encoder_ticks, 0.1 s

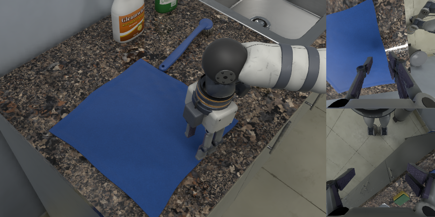R joints 160 4 97 79 -43 -106 85, 279 39 1087, 0 0 -100, 0 100 0, 120. L joints 157 -19 -85 104 49 -88 38, 310 421 996, 4 3 -100, -86 -51 -5, 42. Torso joints 378. Camera -62 544 1578, 61 -7 -79, -5 -100 5
3873,2091,3148,2945,1557,847,3012,120,3836,1827,1082,3228,2601,1043,2479,42,378

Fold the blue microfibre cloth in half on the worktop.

3875,2091,3149,2943,1557,846,3012,120,3834,1826,1122,3278,2616,1112,2626,42,378
